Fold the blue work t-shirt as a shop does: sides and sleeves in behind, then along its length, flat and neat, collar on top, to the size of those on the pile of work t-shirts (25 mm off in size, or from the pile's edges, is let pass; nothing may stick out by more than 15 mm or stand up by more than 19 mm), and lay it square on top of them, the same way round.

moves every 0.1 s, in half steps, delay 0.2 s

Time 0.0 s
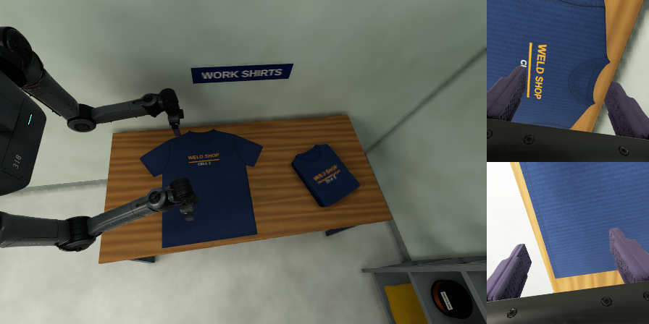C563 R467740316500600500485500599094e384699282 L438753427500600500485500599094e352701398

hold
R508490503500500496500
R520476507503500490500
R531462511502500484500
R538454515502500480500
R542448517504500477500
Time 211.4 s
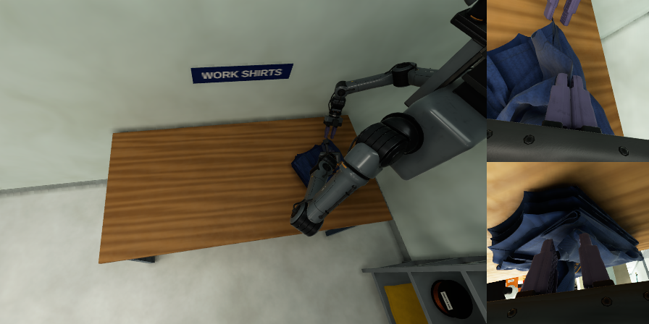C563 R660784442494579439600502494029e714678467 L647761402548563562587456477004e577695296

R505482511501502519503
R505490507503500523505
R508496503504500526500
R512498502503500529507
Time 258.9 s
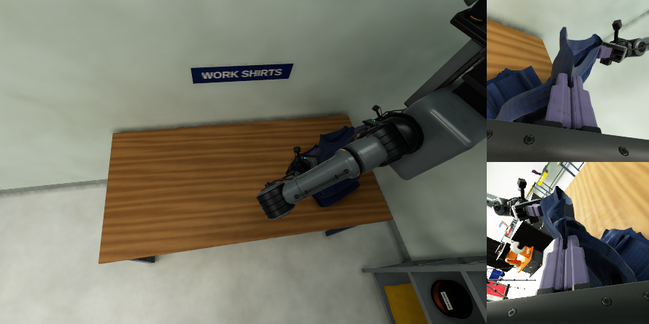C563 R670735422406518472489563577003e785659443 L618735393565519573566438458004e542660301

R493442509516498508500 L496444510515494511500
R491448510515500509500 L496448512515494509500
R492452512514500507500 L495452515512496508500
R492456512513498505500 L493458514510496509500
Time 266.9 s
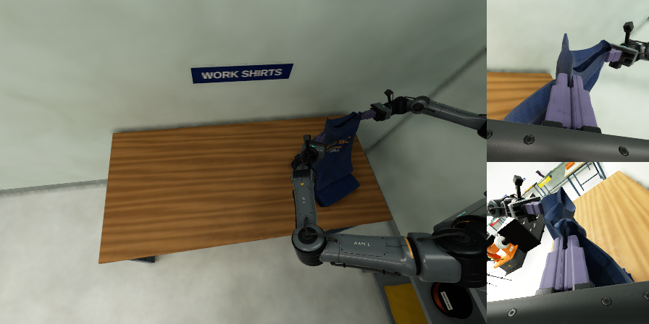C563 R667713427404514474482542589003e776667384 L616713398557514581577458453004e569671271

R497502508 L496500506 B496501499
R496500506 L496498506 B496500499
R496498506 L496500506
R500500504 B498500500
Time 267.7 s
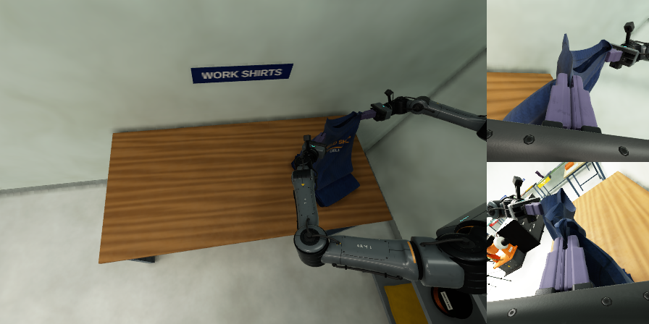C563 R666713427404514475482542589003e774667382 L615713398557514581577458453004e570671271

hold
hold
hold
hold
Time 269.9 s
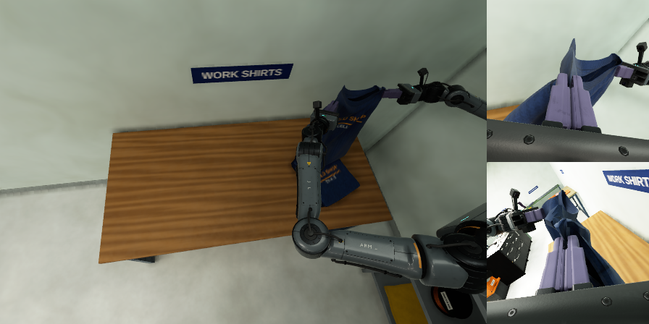C563 R666665424400506500502537593003e797658377 L612664409558507581577462448004e564656275

R502412495502512506500 L492410518504502500500
R500414496502512506500 L492412518506502500500
R500418496503512503500 L494420518
R502422495503512503500 L496422517504500498500
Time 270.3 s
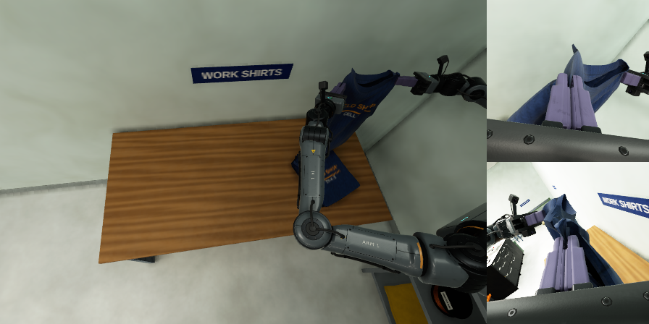C563 R666645423401503510510536593003e800653376 L610645413559503581576464446004e563651280

R500428496502510504500 L495430515504500500500
R500436496502510504500 L495436513504500500500e499470520
R500444496503510503500 L494442511
R501454497501508502500 L497452510502500499500
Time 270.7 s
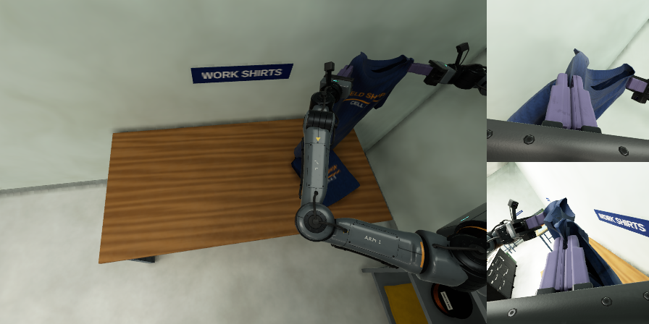C563 R666629422402501518517535592003e801649377 L609629416559501581576465445004e564645284

R501472497501504502500 L499474507
L499492503
R500500500
hold
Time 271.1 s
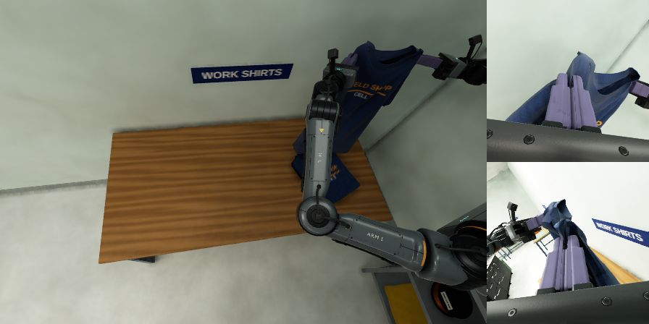C563 R667623421402500522520534592003e800647378 L608623417559500581576465445004e564642287

hold
hold
R499500503
L499500503
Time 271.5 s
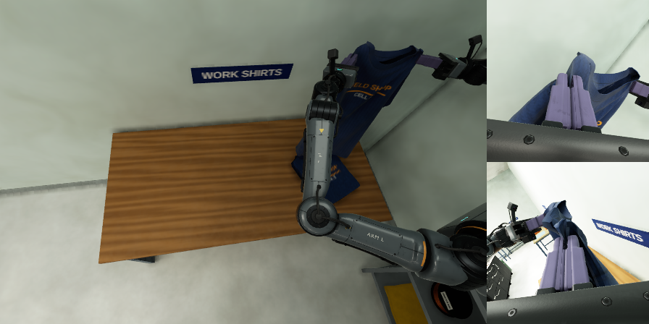C563 R667623421402500522520534592003e800647378 L608623417559500581576465445004e564642286

hold
hold
hold
hold
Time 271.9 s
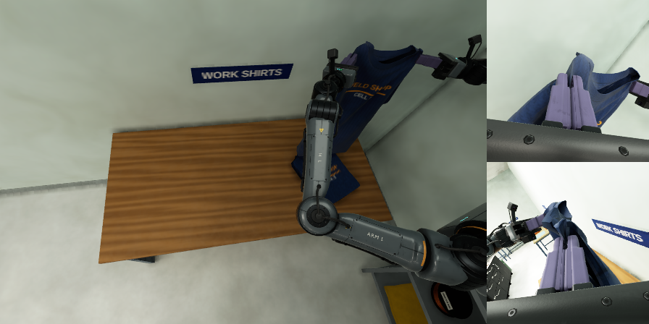C563 R666623422402500522520534592003e800647378 L608623418559500581576465445004e564642287

hold
hold
hold
hold
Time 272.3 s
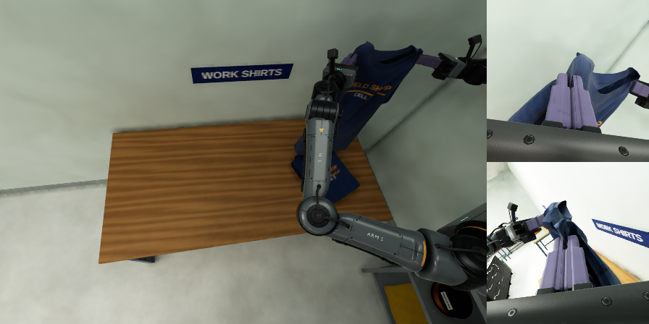C563 R666623422402500522520534592003e800647378 L608623418559500581576465445004e564642287

hold
hold
hold
hold
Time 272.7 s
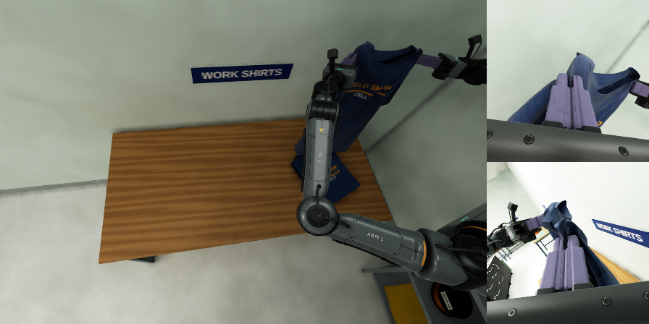C563 R667623422402500522520534592003e800647378 L608623418559500581576465445004e564642287

hold
hold
hold
hold
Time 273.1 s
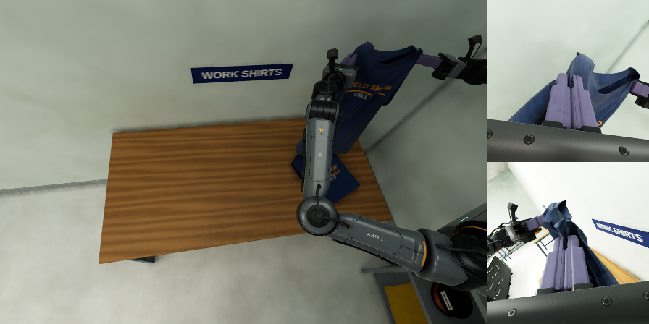C563 R667623422402500522520534592003e800647378 L608623418559500581576465445004e564642287

hold
hold
hold
hold
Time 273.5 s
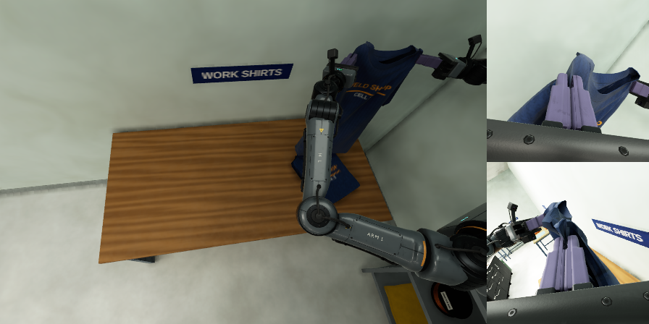C563 R667623422402500522520534592003e800647378 L608623418559500581576465445004e564642287

hold
hold
hold
hold
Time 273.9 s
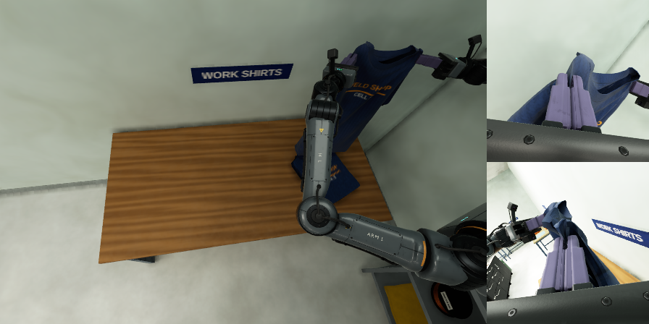C563 R667623422402500522520534592003e800647378 L608623418559500581576465445004e564642287

hold
hold
hold
hold
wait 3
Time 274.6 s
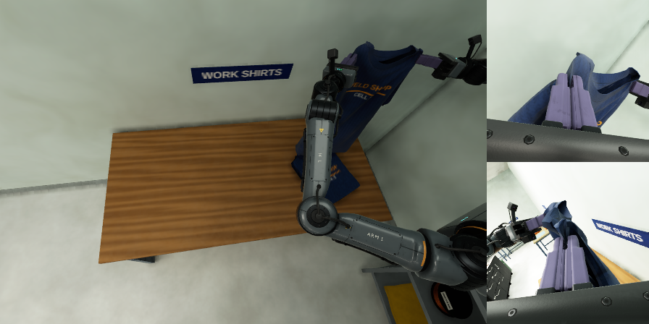C563 R666623422402500522520534592003e800647378 L608623418559500581576465445004e564642287

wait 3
B499503498
B499508494
B498513490
B497517487
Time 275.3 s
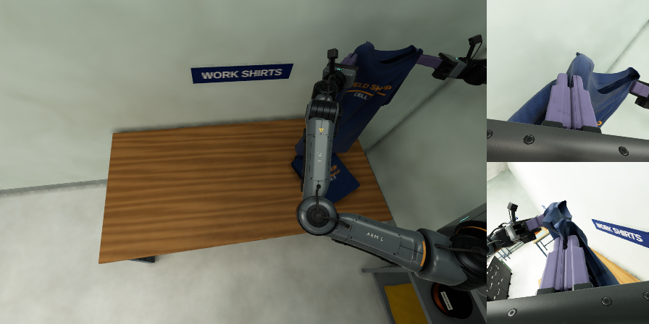C563 R667623421403500522521534592003e800647376 L608623418560500580575465444004e563642287

B496521484
B496525481
B495529478
B495534474
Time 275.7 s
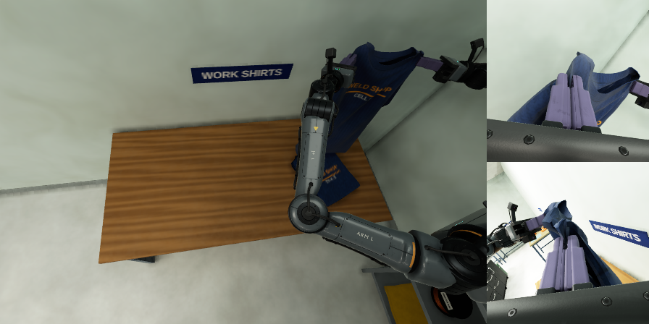C563 R666623418404500527525534591003e797647367 L608623417564500577573465440004e556642289

B494538471
B494541468
B493545466
B493549463
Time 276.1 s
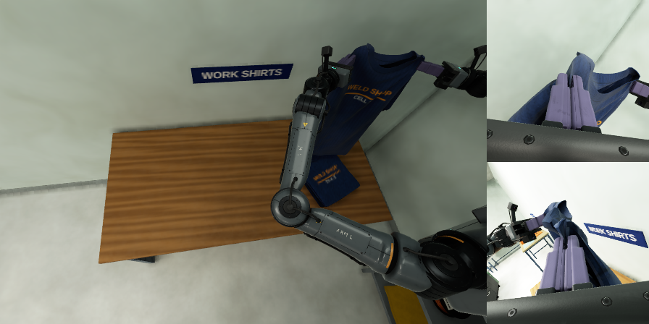C563 R665623412406500535533534588003e791647349 L606623416570500571567465434004e544642293

B492552461
B492555458
B492557456
B492560453
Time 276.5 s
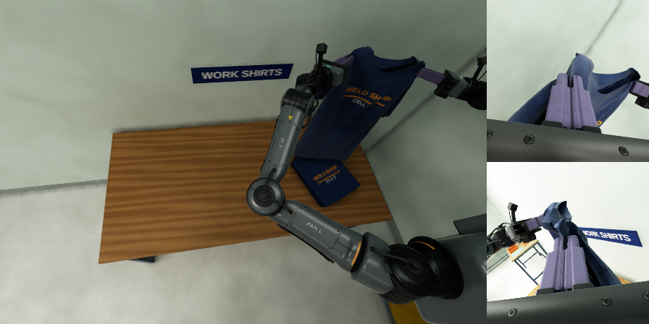C563 R662623403411500546543534583003e779647327 L604623415578500562559465427004e527642300

B491563452
B491566451
B491567449
B491569447
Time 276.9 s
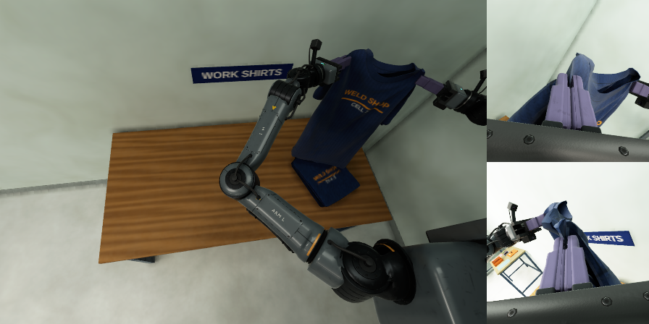C563 R657623394419500559555534576003e762647301 L602623414586500550547465419004e509642312

B490570446
B490572445
B490573445
R499498503 B491573444
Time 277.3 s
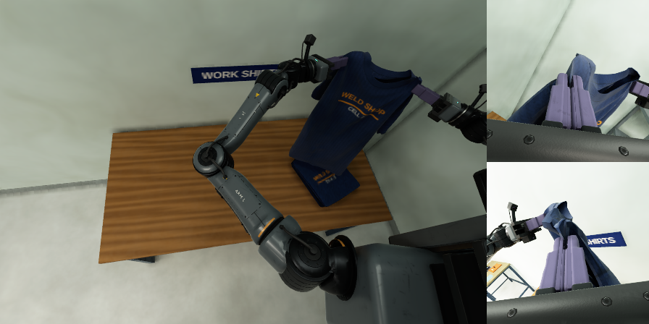C563 R650623384430500571567534566003e739647275 L599623413594500535533465412004e491642327

B491573444
B490574444
B490574444
B490573445
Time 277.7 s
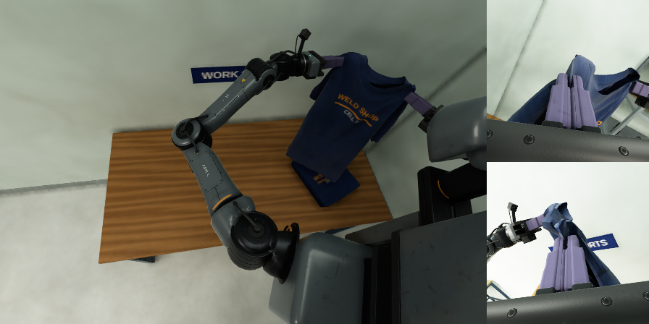C563 R642623376443500582577534553003e710647253 L596623413598500519517466408004e475642347

B491572445
B491571446
B491569447
B490568448
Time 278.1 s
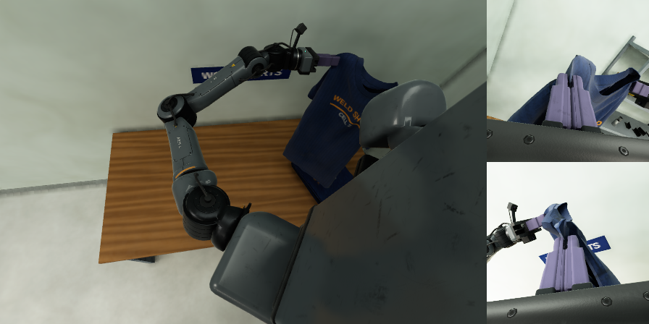C563 R632623369458500591585534539003e678647236 L593623413600500502502466406004e462642369

B491566449
B491564451
B491562453
B491560455
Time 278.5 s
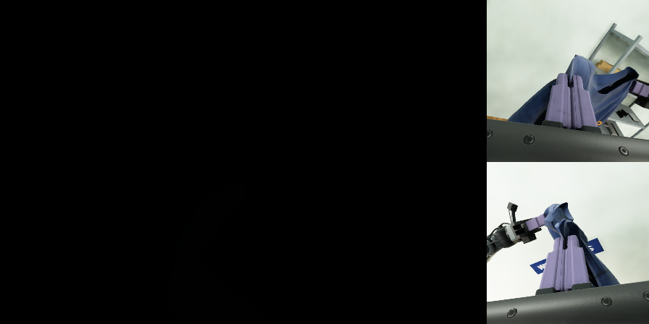C563 R622623364473500596591534526003e646647226 L591623414599500486487466407004e454642391

B492557456
B493554459
B493551461
B493547464
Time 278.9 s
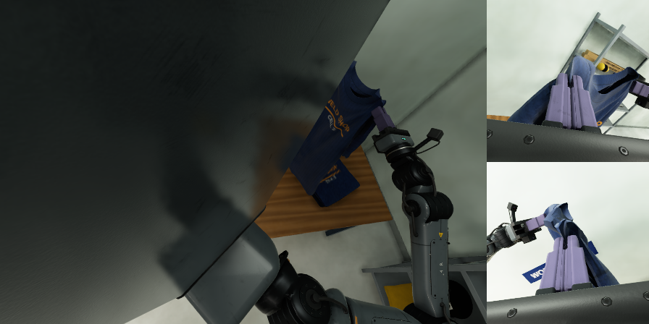C563 R612623361486500599593534513003e618647221 L588623415596500473474466410004e450642410

B493543467
B493540470
B494536472
R500500500 B495532475
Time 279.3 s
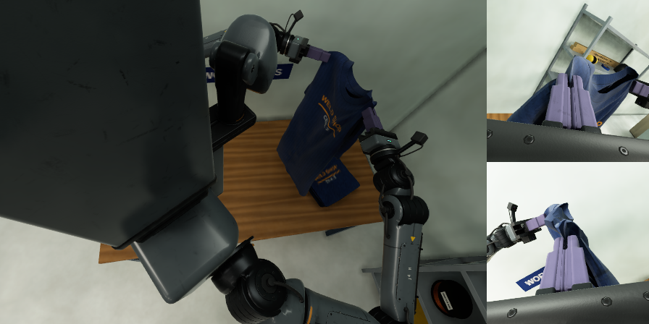C563 R605623360496500600594534503003e596647220 L586623415593500463465466413004e449642426

B496528478
B496524482
B496520485
B497515489
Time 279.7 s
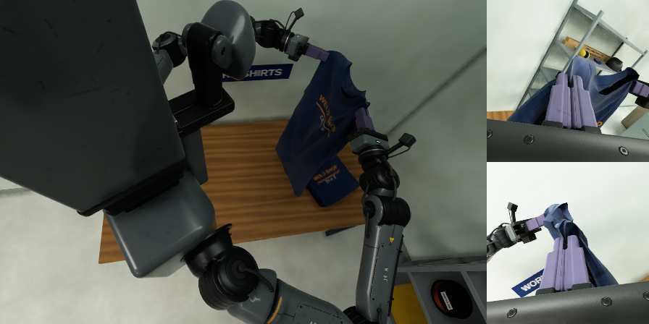C563 R600623360503500600594534497003e582647220 L586623416590500457459466415004e449642436

B498510492
B499506495
hold
hold
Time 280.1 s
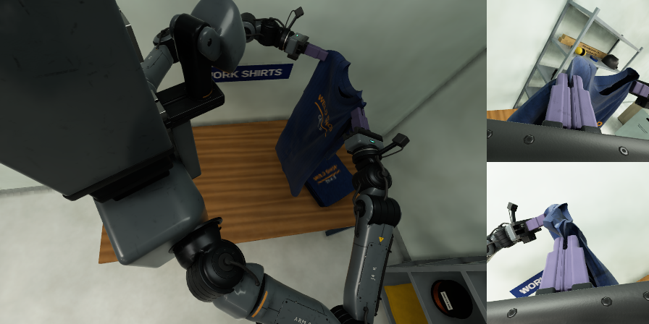C563 R598623360506500600594534494003e576647221 L585623416589500454457466416004e449642440

hold
hold
hold
hold
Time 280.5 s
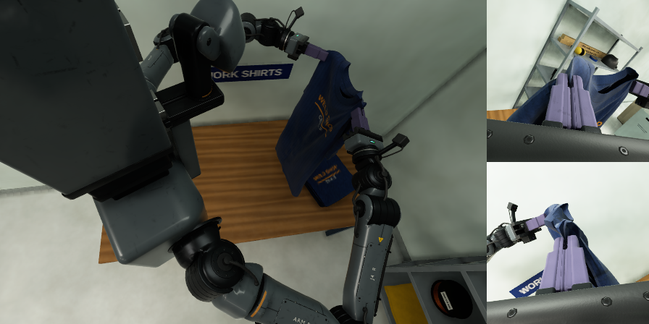C563 R598623359506500600594534494003e576647221 L585623416589500454457466416004e449642440

hold
hold
hold
hold
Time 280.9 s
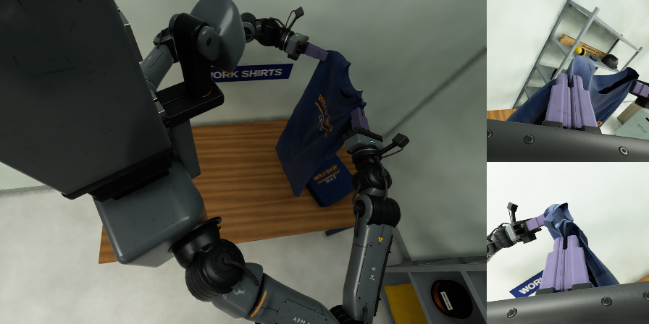C563 R598623360506500600594534494003e576647221 L585623416589500454457466416004e449642440

hold
hold
hold
hold
hold
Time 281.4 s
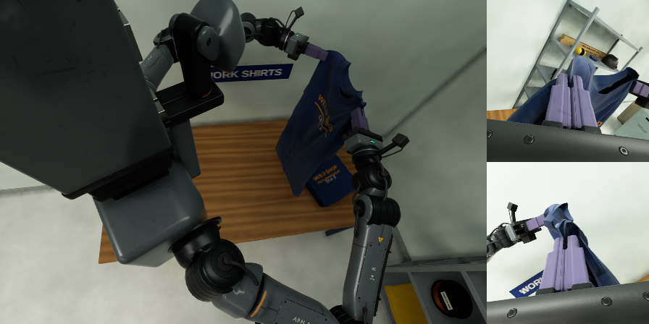C563 R598623360506500600594534494003e576647221 L585623416589500454457466416004e449642440

hold
R497514499 L497514499
R495528498497500499500 L495528498503500501500
R494536496 L492536497503500503500
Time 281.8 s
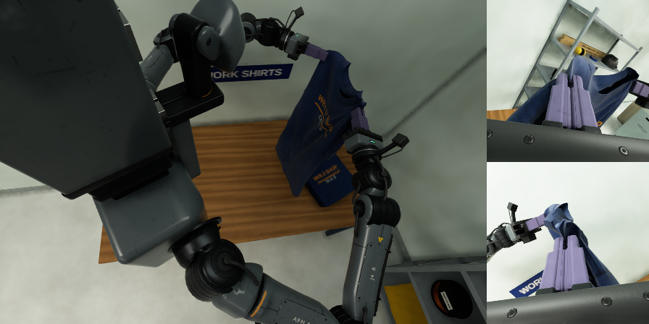C563 R598624359506500600594534494003e576648220 L585624416589500454457466416004e449642440

R495538498497500499500 L493536499
R490542497496500500500 L492542497503500501500
R488546496495500498500 L490546496503500503500
R488546496495500498500 L488548496503502503500
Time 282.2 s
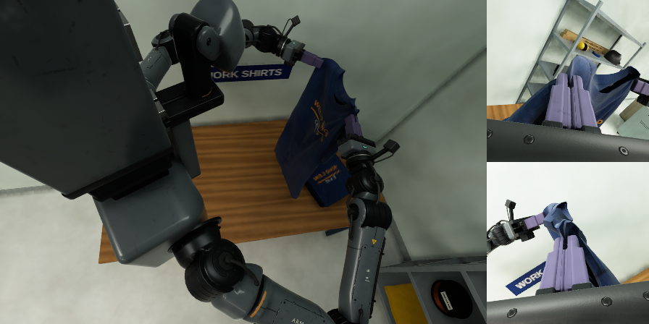C563 R596632359506502600594533494003e575650218 L583632416589503454458467416004e446645440

R488550496496500500500 L486550497503502503500
R485550495496500500500 L485550495503500503500
R482552494495500498500 L482552494503500503500
R482552494495500498500 L481552495503500503500
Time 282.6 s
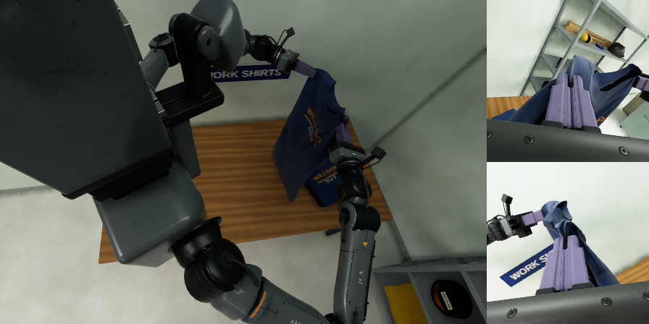C563 R593643358506506600594532493003e573652216 L580643415589506454458468415004e442648440

R480554493496500500500 L480552493503500503500
R477554492497500499500 L477554492503500503500
R475554493497500499500 L474554494
R474554494497500499500 L471554492503502501500
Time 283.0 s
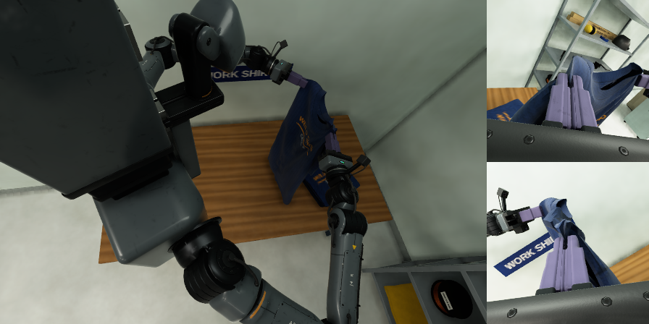C563 R589655356506509599595531492003e570655213 L576655413589510454459469414004e437651439

R469556493497500499500 L469556493
R468556491497500499500 L468556491503500501500
R466556490 L466556490
R463556489497500499500 L463554489501500502500
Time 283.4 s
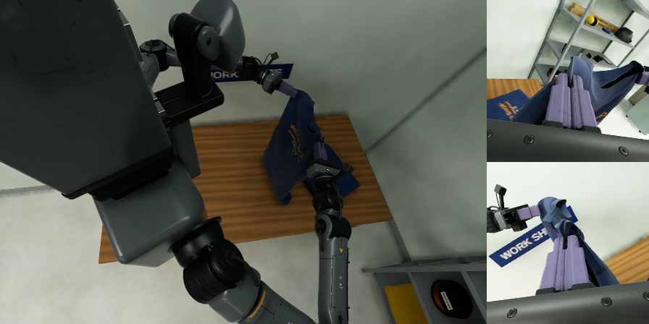C563 R582667354506511599595530491003e567658210 L569668412588511454459470414004e431654439

R461556490 L461556490502500504500
R459554491497500499500 L459554491
R457554490497500499500e488512492 L458554491503502501500
R454554489496500500500 L454554489503502501500
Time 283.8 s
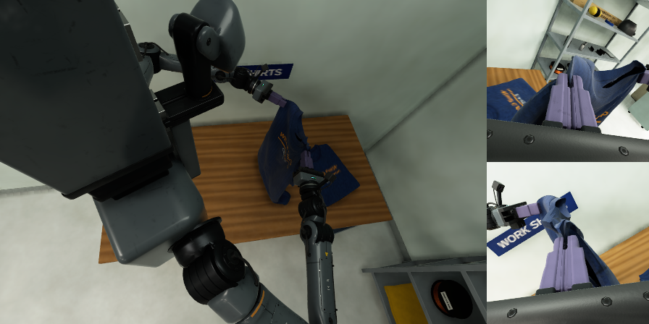C563 R574680352505513599595529491003e564662208 L560680409588513455460471413004e423655437

R454552489 L452554489503500501500
R451552490 L452552487
R450550488497500499500 L452550487501500502500
R450548488 L450548488502500504500
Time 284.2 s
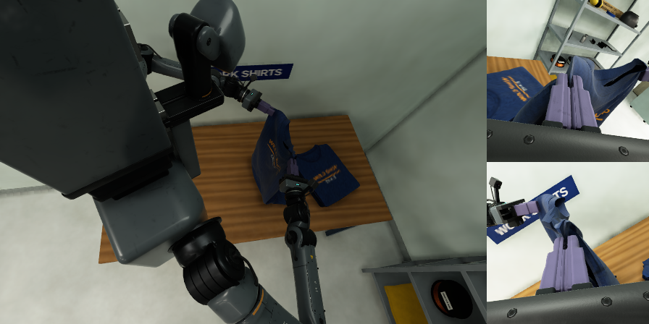C563 R563691350505515599595528491003e561666206 L550691407588515454460472413004e416656436

R450548488497500499500 L448546489
R448546489 L448544489503500501500
R448542489497502499500 L449544486
R448540489 L449540486501502502500
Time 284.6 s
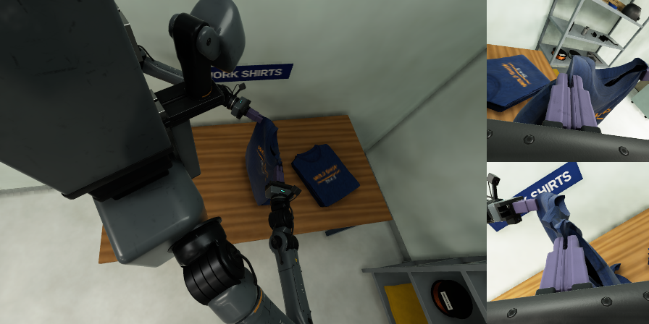C563 R552702347505517598596527490003e556671205 L539702404588517455460473412004e408654435

R448538489497500499500 L450538488501502502500
R450536488 L451536490503500501500
R452534487 L450536488
R452532489497500499500 L452532489
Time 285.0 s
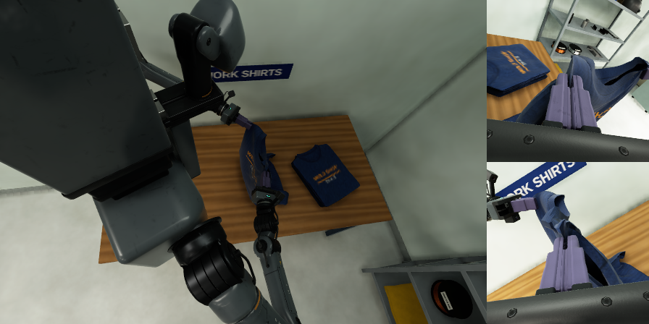C563 R541710344506519598596527489003e552676205 L527710401587519455460473412004e403652433

R455530490 L455528490501500502500
R458528491 L458526491
R459524491498500501500 L459524491503502501500
R462522492 L464522491
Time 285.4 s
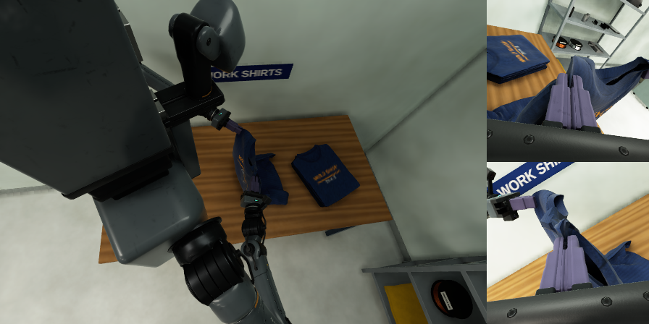C563 R531717342506520598596526489003e547681204 L517717399587520455461473412004e399650432

R469518493e490512502 L468518491
R481512497 L481512495
R496504500
hold
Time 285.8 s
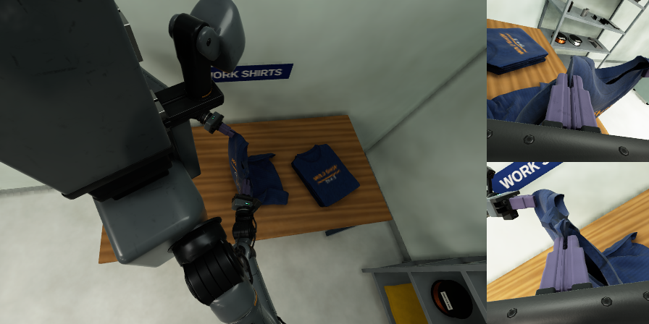C563 R524721340506520598596526489003e544683205 L510721397587520455460474412004e397649431

hold
hold
hold
hold
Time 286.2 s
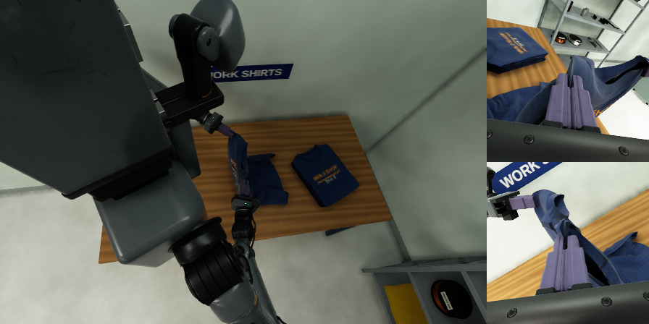C563 R524721340506520598596526489003e544683205 L511721397587520455460474412004e397649431

hold
hold
hold
hold
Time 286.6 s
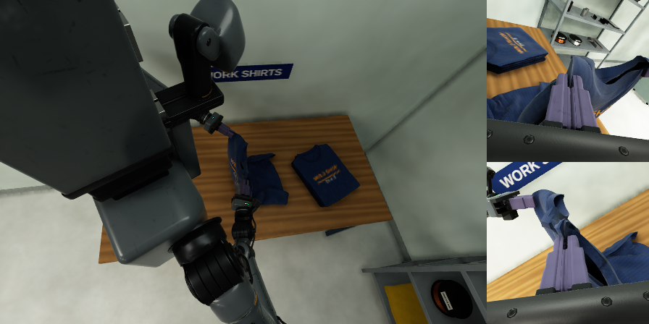C563 R524721340506521598596526489003e544683205 L511721397587520455460474412004e397649431

hold
hold
hold
hold
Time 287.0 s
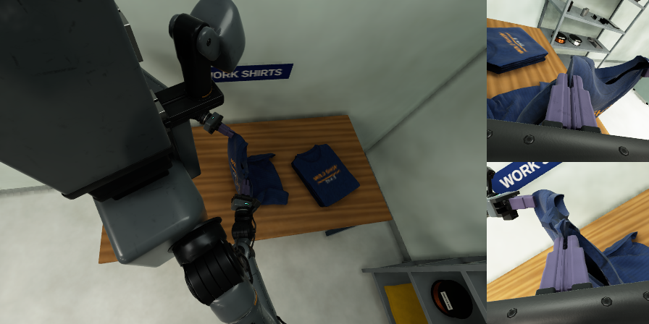C563 R524721340506521598596526489003e544683205 L511721397587520455460474412004e397649431

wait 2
R503500501 L503500501 B499501500
R504500500 L505500502 B498501500
R505500502 L505500502 B497501500
R507500501 L507500501 B496501499
R510500503 L510498503500498500500 B496501499
R512500502 L510498503 B495502500
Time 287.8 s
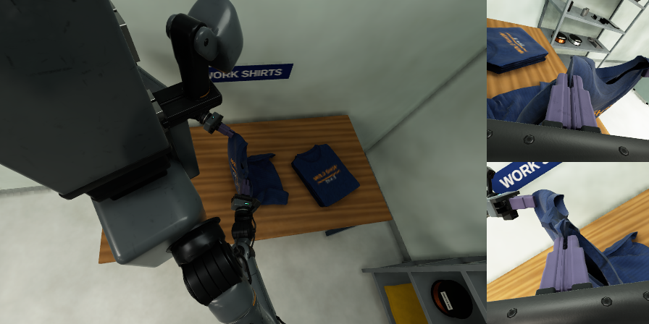C563 R524721340506521598596526489003e543683204 L511721397587520454460474412004e396650431

R512498504499500498500 L512500502 B494502500
R513498505 L512500504 B493502499
R515500505 L515500505 B493503499
R517500504 L516500507e512504504 B492503500
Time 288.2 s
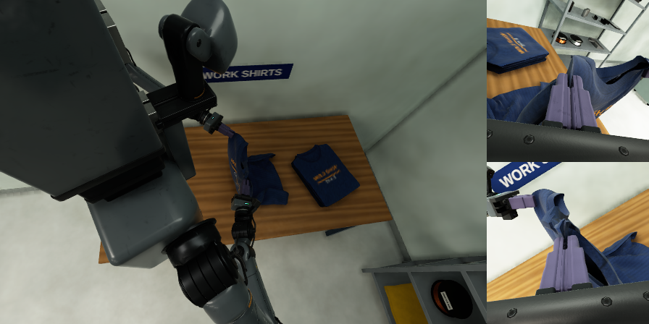C563 R524721340506521598596525489003e542682204 L511721397587521455460474412004e395651431

R518500506 L516500507e513502505 B491503500
R519500505 L519500505 B491503499
R522500506 L519500505 B490503499
R522500506 L521498509 B489504499
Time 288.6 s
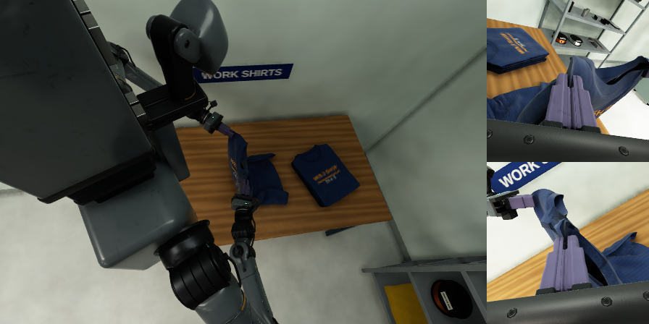C563 R524721340506521598596525489003e539682204 L511721397587520455460474412004e394653431

R522500506 L520500507 B489504499
R523498508 L522500506 B488504499
R527498508500498500500 L526500506 B488504499
R525500507 L525500507 B487504499
